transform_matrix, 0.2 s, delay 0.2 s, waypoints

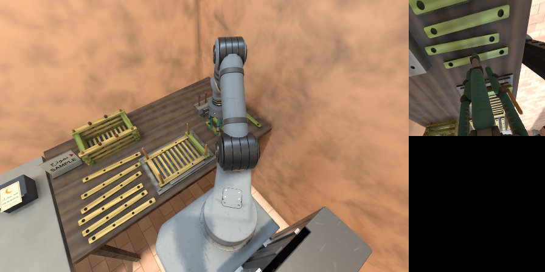R 480 -313 57, 0 0 -100, -87 -49 0, 47. Base. Camera -1 125 861, 48 -35 -80, -59 -80 0
matrix: 0.493 -0.870 -0.002 0.480 -0.870 -0.493 0.003 -0.313 -0.003 0.000 -1.000 0.057; gripper: 0.047
base: 0.000 0.000 0.000

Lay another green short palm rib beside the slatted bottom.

matrix: 0.487 -0.874 0.000 0.480 -0.874 -0.487 -0.003 -0.313 0.003 0.002 -1.000 0.042
base: 0.000 0.001 0.000
